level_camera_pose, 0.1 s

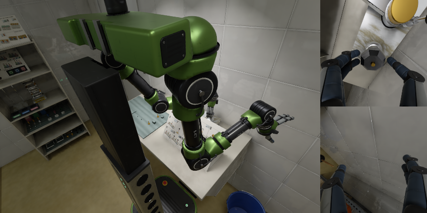R 538 645 542, 82 50 26, 44 -86 28, 126, tips 0 -75 146, 12 74 147, -12 74 147. L 292 809 894, 0 100 0, 44 0 90, 62, tips 0 40 145, 12 -39 146, -12 -39 146. Base. Camera 939, -7 61 79, 99 12 0
R634661386582550526544414528126t500500500i500500500m500500500 L573702473500600500544500590062t500500500i500500500m500500500 B500500500

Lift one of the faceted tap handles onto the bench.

L573702473500600500544500590054t500495500i500505500m500505500
